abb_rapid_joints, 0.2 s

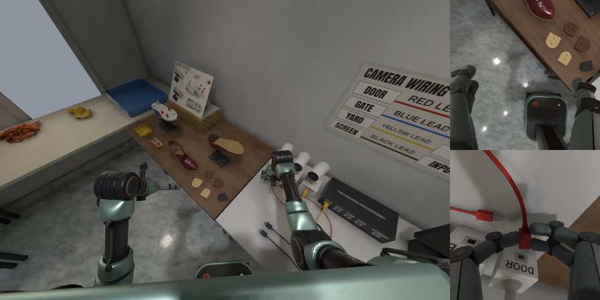R joints 15 4 84 -2 -89 -74, 534 -284 59, 15 -9 -98, 30 95 -4, 11, tips 0 -15 129, 12 13 131, -12 13 131. L joints -6 6 138 6 -108 95, 421 249 235, 42 0 -91, 0 -100 0, 126, tips 0 75 145, 12 -74 147, -12 -74 147. Torso joints 807. Base. Camera 130 -5 786, 65 -4 -76, -6 -100 0
T_ROB_R: MoveAbsJ [14.6,3.6,83.8,-1.8,-89.3,-73.6], vmax, fine, tool0;
T_ROB_R: g_MoveTo 10.6;
T_ROB_R: Set_thumb [0.0,-14.7,128.9];
T_ROB_R: Set_index [11.5,13.4,130.7];
T_ROB_R: Set_middle [-11.5,12.7,130.7];
T_ROB_L: MoveAbsJ [-5.6,6.5,138.5,5.9,-107.6,95.1], vmax, fine, tool0;
T_ROB_L: g_MoveTo 126.1;
T_ROB_L: Set_thumb [0.0,75.1,145.4];
T_ROB_L: Set_index [11.5,-74.0,146.6];
T_ROB_L: Set_middle [-11.5,-74.0,146.6];
Set_torso [807.1];
Set_base [0.0,0.0,0.0];

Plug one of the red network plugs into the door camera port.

T_ROB_R: MoveAbsJ [19.1,1.4,75.8,-5.5,-87.2,-56.7], vmax, fine, tool0;
T_ROB_R: g_MoveTo 0.0;
T_ROB_R: Set_thumb [0.0,-6.6,125.5];
T_ROB_R: Set_index [11.5,4.5,125.7];
T_ROB_R: Set_middle [-11.5,3.8,125.7];
T_ROB_L: Set_index [11.5,-74.1,146.5];
T_ROB_L: Set_middle [-11.5,-74.1,146.5];
Set_base [0.1,0.0,0.0];
